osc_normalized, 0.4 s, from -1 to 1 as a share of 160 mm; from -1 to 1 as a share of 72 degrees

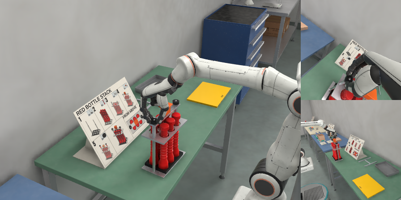R 547 20 294, 0 0 -100, 100 7 0, 20, tips 20 45 176, 33 85 178, 8 88 178, -14 61 79, -31 60 72. Base. Camera -76 1024 1052, 47 -73 -49, -84 -54 0

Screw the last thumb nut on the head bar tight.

[-0.001, -0.003, 0.000, 0.000, 0.001, -0.105, 0.92, 0.000, 0.000, 0.000, 0.000, 0.000, 0.000, 0.000, 0.000, 0.000, 0.000, 0.000, 0.000, 0.000, 0.000, 0.000, 0.000, 0.000, 0.000]
